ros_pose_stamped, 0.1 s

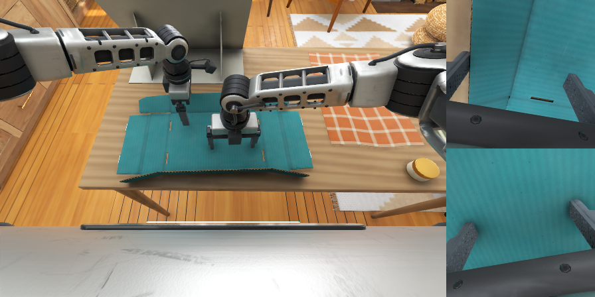R 374 -27 15, 0 0 -100, 4 -100 0, 110. L 497 114 38, 0 0 -100, -100 -3 0, 110. Base. Head 0 63. Camera 100 -1 522, 46 0 -89, 0 -100 0
right_pose: {position: {x: 0.3744, y: -0.0275, z: 0.0147}, orientation: {x: 1.000, y: 0.021, z: -0.002, w: 0.000}}
right_gripper: {position: 0.1098}
left_pose: {position: {x: 0.4972, y: 0.1136, z: 0.0383}, orientation: {x: 0.718, y: -0.697, z: 0.001, w: 0.000}}
left_gripper: {position: 0.1100}
base: {forward: 0.0000, left: 0.0000, turn_left: 0.000}
head: {pan: 0.000, tilt: 1.100}

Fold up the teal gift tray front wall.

right_pose: {position: {x: 0.3739, y: -0.0281, z: -0.0043}, orientation: {x: 1.000, y: 0.020, z: -0.005, w: 0.001}}
right_gripper: {position: 0.1100}
left_pose: {position: {x: 0.4910, y: 0.1136, z: 0.0446}, orientation: {x: 0.718, y: -0.696, z: -0.002, w: 0.003}}
base: {forward: 0.0000, left: 0.0001, turn_left: 0.000}
head: {pan: 0.002, tilt: 1.099}
